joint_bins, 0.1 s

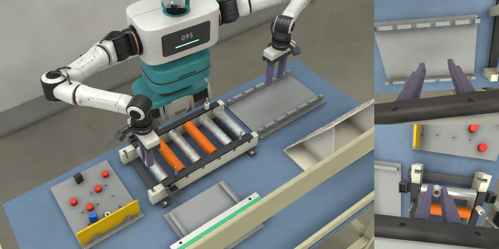R joints 108 62 -101 104 -81 93 -53, 442 -321 150, -1 0 -100, -100 -8 1, 19. L joints 118 73 -105 130 -77 94 -115, 331 296 159, 0 0 -100, 16 -99 0, 52. Torso joints 380. Base. Camera 1257 -589 1248, -60 31 -74, 48 88 -2

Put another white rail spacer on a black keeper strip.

127 114 130 117 130 129 131 20 128 128 128 128 128 128 128 102 128 128 128 128
